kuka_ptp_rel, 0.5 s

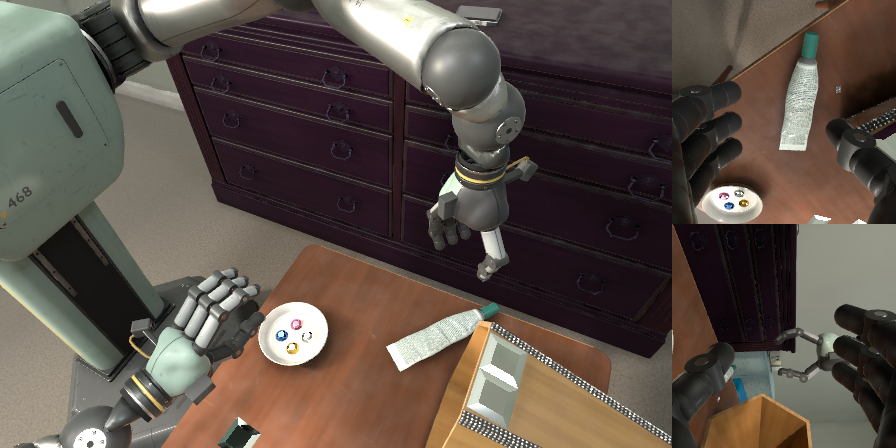R joints 61 63 -97 125 12 17 57, 448 -7 163, 23 97 1, -4 0 100, 70, tips 0 -45 145, 23 42 147, 0 43 146, -23 43 147. L joints 112 16 -124 55 -76 32 -89, 692 211 155, 5 -3 -100, 79 -61 5, 59, tips 0 39 145, 23 -37 147, 0 -38 147, -23 -38 146. Torso joints 497. Camera 757 -224 698, -37 56 -75, 88 47 -8

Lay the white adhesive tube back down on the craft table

END
